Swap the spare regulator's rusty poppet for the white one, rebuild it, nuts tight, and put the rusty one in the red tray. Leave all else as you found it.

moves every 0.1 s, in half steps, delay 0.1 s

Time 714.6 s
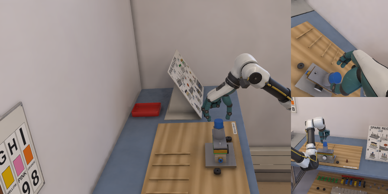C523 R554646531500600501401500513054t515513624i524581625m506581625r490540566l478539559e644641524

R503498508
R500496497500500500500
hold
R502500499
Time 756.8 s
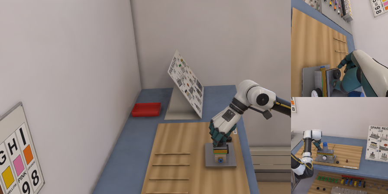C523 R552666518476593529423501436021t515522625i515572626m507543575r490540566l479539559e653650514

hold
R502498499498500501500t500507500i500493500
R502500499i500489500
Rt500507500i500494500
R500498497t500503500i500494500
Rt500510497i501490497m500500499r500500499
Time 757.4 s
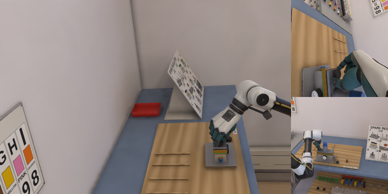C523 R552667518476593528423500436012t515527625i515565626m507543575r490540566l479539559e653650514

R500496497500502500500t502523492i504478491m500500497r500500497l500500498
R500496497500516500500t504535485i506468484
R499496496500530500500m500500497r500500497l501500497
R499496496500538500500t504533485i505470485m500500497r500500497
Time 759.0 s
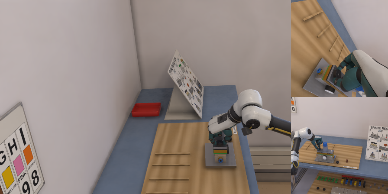C523 R551667518509593536403501522008t514530624i517561625m507545563r490543556l478542551e642651484

R498498497500542500500t504530488i501474487
R497500492500540500500t504536485i495473486r499500500l501500500
R498500494502536499500i496471485
R501496502502524499500t513534486
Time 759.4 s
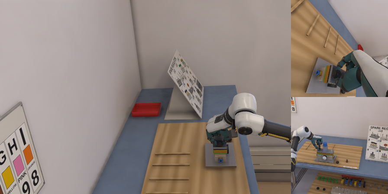C523 R551667517518593532413500549007t505530623i518559624m507545563r490543556l478542551e637648480

Rt514529489i503475488
Rt514525492i502480491m500501499
Rt513522494i501483493
R503496498500500500500t512518496i502485495
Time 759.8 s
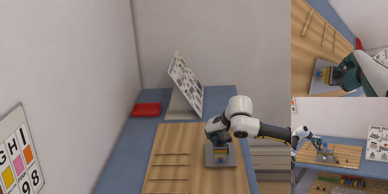C523 R551667517520593531417500555007t507530624i516558624m507545563r490543556l478542551e636648480

Rt511519495
hold
hold
hold
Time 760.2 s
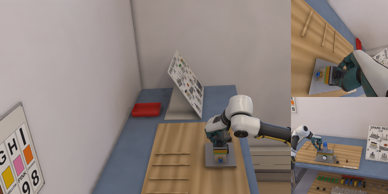C523 R551666517520593530417500555010t507528624i518560626m507546562r490543556l478542551e636648480

R502496499500500500500
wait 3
Rt507516496i500487495
Rt502505499i500495498
Rt500499500i500501500
Rt501497500i500503500
R503496498t501495500i500505500
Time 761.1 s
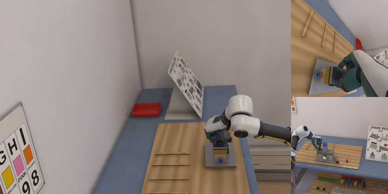C523 R551666517520593530416500555014t506526624i518562626m507546562r490543556l478542551e636648480

Rt506491500i499511500m500499505r500498503l501499504
Rt507495500i498511500m500499506r500499503l500499503
Rt506499500i498506500m499500506r500498506l501498506
R502496499500498500500t503502500m499500506r500499503l500499503
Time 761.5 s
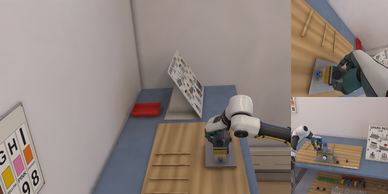C523 R551666517520593530417500555025t513519624i516574626m507545568r490542560l478540555e636648480

R503498498502486499500t502502500i499499500m500499505l500500503
R504498499502470499500m500499504r500500502l500500502
R506498498500462500500m500500502
R506496498500460500500m500500502r500500502
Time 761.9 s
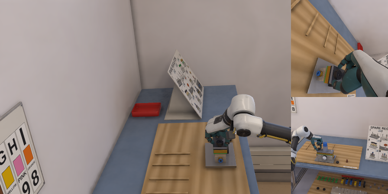C523 R551667517515593534408500540022t515521624i515573626m506544573r490541563l478539558e639650481

R504496499500460500500m500500501r500500502l501500501
R503496498500458500500r500500502
R503496498500458500500
R506496498500460500500r500499501
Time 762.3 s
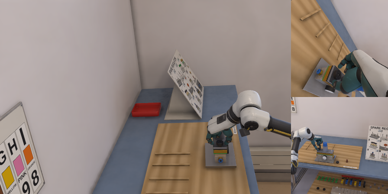C523 R551667517505593537401501512022t515521624i515573626m506544574r490541565l479539559e644652486

R506496498498460501500r500499501
R506498498498460501500
R504498499498460501500
R504496499500460500500
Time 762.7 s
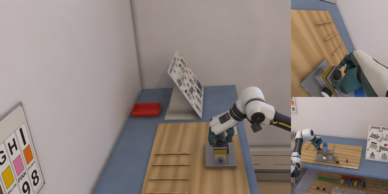C523 R552667517494593536401500484022t515521624i515573626m506544574r490540566l479539559e648653494

R504496499500460500500
R504496499498460501500
R504498499498460501500
R504496499498460501500
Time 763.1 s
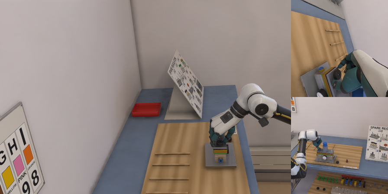C523 R552667518484593533410500456022t515521624i515573626m506544574r490540566l479539559e652653504

R504496499500460500500
R504496499500462500500
R504496499500476500500
hold
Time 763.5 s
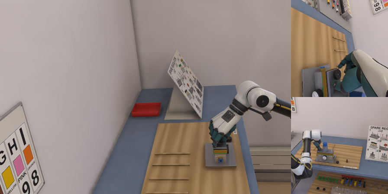C523 R552667518476593529423500436022t515521624i515573626m506544574r490540566l479539559e653650513

hold
hold
Rt500512500i500488500
R500496500t501508499i501491499m500500499
Rt500503500i500495500m500500501
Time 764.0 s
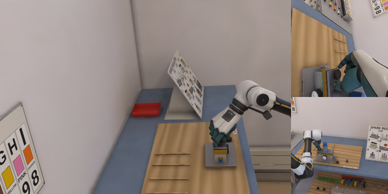C523 R552667518476593528424500436014t515526625i515567626m506544574r490540566l479539559e653650514

R499496498498500501500t500505499i500494499m500500501
Rt501518495i502481494m500500498r500501498l500500499
R502496499500502500500t503531488i505470487r500500497l500500497
R500496497500516500500t503535485i506469484m500500497
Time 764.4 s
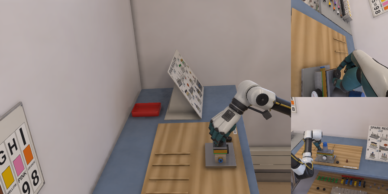C523 R552667518476593528423499436010t515528624i515562625m506544573r490540564l479539558e653650514

R499496496500532500500t503535485i506468484m500500497r500500497l501501497
R500496493500540500500m500500497r500500497
R499496496502540499500t505535485m500500497l501501498
R498496497502540499500t507535485i505469485m500500497r500501497l500500498
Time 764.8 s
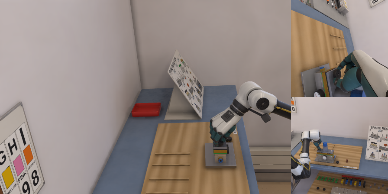C523 R552667518483593532412499453010t512528624i516561625m506544569r490540561l479540555e652652505

R498496497503542500500
R499496498503542500500t510535485i505470485m500500497r500501497l500500498
R499496498502540499500t512535486i505472487m500500497l500501498
R499494498502540499500t512533487i504474488m500500497r500501498
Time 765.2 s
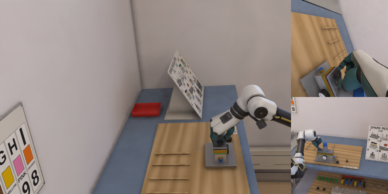C523 R551667517492593536402499480010t509528624i517560625m507544566r490541558l479541553e649653495

R499494498502542499500t512532488i504475489m500501498l500501499
R499494498502542499500t512531488i504477490m500501498r500501499
R499494498502540499500t513530489i503478491r500501499
R499496496500530500500t506527490i500477490
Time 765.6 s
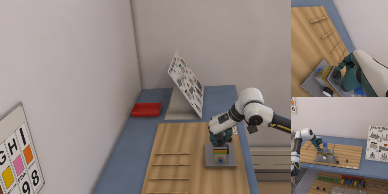C523 R551667518503593536400500509005t512531624i522557624m507545563r490542556l478542551e644652487

R499498496500520500500t506528489i498477489
R499498496500516500500t507528489i499476489
R500496497502514499500t509526491i500479490
R501496502502514499500t512522493i501483493
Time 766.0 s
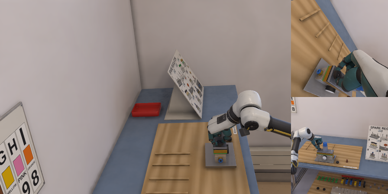C523 R551667517508593535403500523005t506530623i518556624m507545563r490543556l478542551e642651484

R501496502502516499500t513517496i501488496
R501496502502526499500t512514497i500492497
R501494502502534499500t511511498i500495498
R501496502500540500500t511510499i499496499
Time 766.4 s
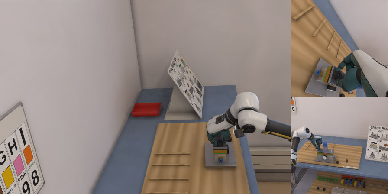C523 R551667517513593534407500536009t506528624i518558625m507545563r490543556l478542551e639650482

R501496502500540500500t511509499i499496499m500500501r500500501
R503496500502526499500t511515497i500492498m500500502l500500501
R504496505502512499500t504516496i500489497m500500501
Ri500489496l501500500
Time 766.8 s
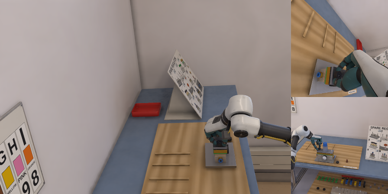C523 R550667517520593530416500555011t513527625i517560625m507545564r490543557l478542552e635647480

Rt502516496m500500499r499500499l500500499
R503496500500500500500t502514497i500491497
Rt502514496i501491497
hold
hold
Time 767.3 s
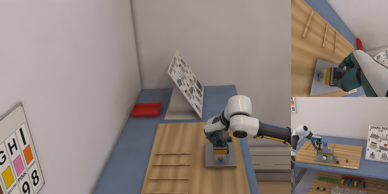C523 R550667517520593529417500555011t511527625i517559625m507545563r489543556l478542551e635647480

R502496499500500500500
hold
Rt501514497
hold
R502496499
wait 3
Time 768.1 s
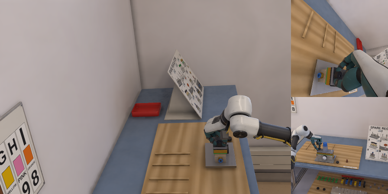C523 R550667517520594529417500556012t510525625i517560625m507545563r489543556l478542551e635647480

hold
Rt501508498i500495498
Rt500501500i500499500
Rt500498500i500502500
Rt500496500i500504500
Rt502492499i500511500m500499502r500499502l500499501
Rt504494499i499513500m500499506r500499504l501498503
Rt504498500i499509501m500498507l501498506
Rt503502500i499503500m500499507r500499506
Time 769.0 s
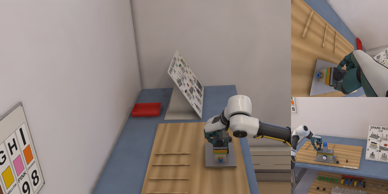C523 R550667517520594529417500556024t512518624i517571625m507544567r490542559l478540553e635647480

R504498499502494499500i499500500m500500505l500500502
R514496505503482498500r500499505l500500502
R519496508503472498500m500501502r500500502
R514496505502466499500r500500502
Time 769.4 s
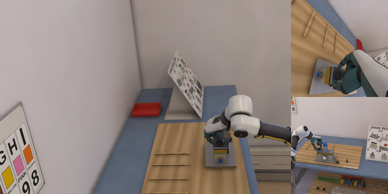C523 R551667518519593532413501549022t514521624i515572625m507543573r490540565l478539558e638649481

R507496500502464499500l501500501
R503496498500464500500l501500501
R502496496500466500500
R503496498498466501500
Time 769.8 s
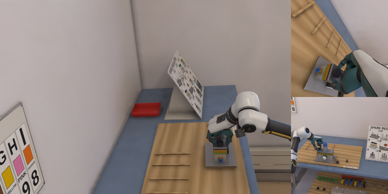C523 R552667518511593536403501525022t514521624i515572625m507544574r490540566l479539559e643652485

R506496498498464501500
R506496498500464500500
R504496499500464500500
R503496498500466500500
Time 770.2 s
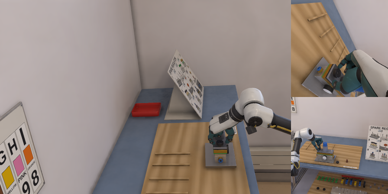C523 R552666518501593538400501501022t514521624i515572625m507544574r490540566l479539559e647653490

R504496499498472501500
hold
R502496499500496500500
hold
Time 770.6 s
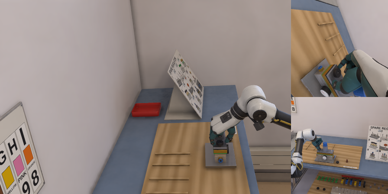C523 R553666518495593537401501485022t514521624i515572625m507544574r490540566l479539559e649654494

hold
R501498494498500501500t501510500i500490500
R500498493t501511500i500489500
Rt500503500i500497500
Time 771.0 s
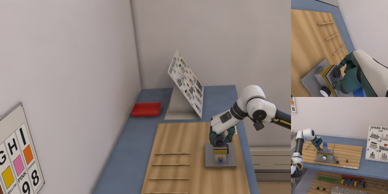C523 R552666518495593537401501485015t515526624i515568625m507544574r490540566l479539559e649654494

Rt500507498i501493498m500500499r500500499l500500499
Rt502520493i503481493m500500497r500500497l500500498
Rt504532487i505470486l501500497
R500496497500510500500t504531487i505470486m500500497r500500497
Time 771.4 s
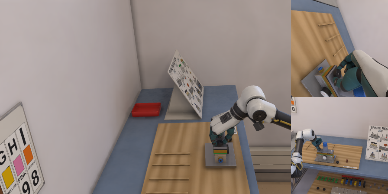C523 R552667518495593537401500485009t515530624i516564625m507544572r490540564l479539557e648654494

R500496497500522500500t504532487i505469486m500500497r500500497l501501498
R500494497500530500500t504532486m500500497l500500498
R500494497501532502500m500500497r500500497l500500498
R499496498501532502500t506533486i504470486m500500497l500500498
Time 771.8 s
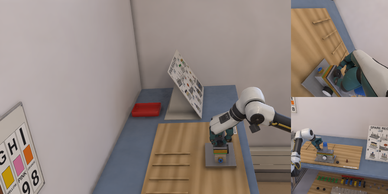C523 R552667517501593537400500503009t512530624i517563625m507544568r490540561l479540554e646653489

R500494500500530500500t508533486m500500497r500501497l500501498
R500494500502530499500
R500496500502530499500t511534485m500500497r500501498l500501498
R500494500502532499500
